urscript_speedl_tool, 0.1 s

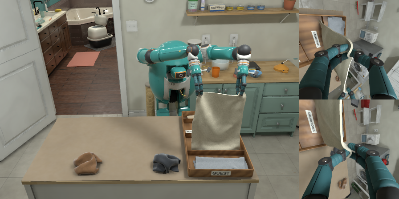R 241 683 1292, 10 78 -62, -4 -62 -79, 0, tips 0 -5 146, 12 5 148, -12 4 146. L 463 689 1283, -14 78 -61, -2 -61 -79, 0, tips 0 8 143, 12 -8 144, -12 -6 144. Base. Camera 1878, -2 48 87, 100 3 0

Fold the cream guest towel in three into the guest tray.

speedl(in_tool([0.000, -0.053, -0.028, 0.10, 0.01, 0.01]), a=5) # right
rq_move(255) # right
set_thumb([0.000, 0.000, 0.000]) # right
set_index([0.000, 0.000, 0.000]) # right
set_middle([0.000, 0.000, 0.000]) # right
speedl(in_tool([-0.002, -0.053, -0.029, 0.11, 0.02, 0.00]), a=5) # left
rq_move(255) # left
set_thumb([0.000, 0.000, 0.000]) # left
set_index([0.000, 0.000, 0.000]) # left
set_middle([0.000, 0.000, 0.000]) # left
set_base([0.000, 0.000, 0.00])
